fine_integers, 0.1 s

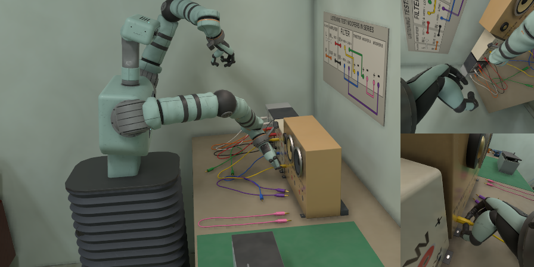R 572 -12 843, 53 6 -85, -10 -99 -13, 1, tips 12 29 90, 15 48 92, 5 38 53. L 373 83 1234, -33 38 -87, -92 -32 21, 11, tips 14 -22 90, 15 -56 92, 6 -36 62. Base. Camera 289 -1590 1562, -1 94 -33, 100 -2 -9
57168,-1207,84261,-29257,1978,-8289,91,1217,2918,8982,1541,4761,9160,540,3777,5284,37311,8334,123397,-23499,17602,7663,1133,1449,-2215,9015,1453,-5603,9170,559,-3613,6203,0,0,0

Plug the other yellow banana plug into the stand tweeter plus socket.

57569,-1281,84172,-29262,1986,-8275,0,1717,4618,7982,1941,3060,7960,541,3782,5307,37516,8328,123337,-23496,17606,7688,1158,1430,-2147,9065,1450,-5607,9175,561,-3613,6214,13,-7,1
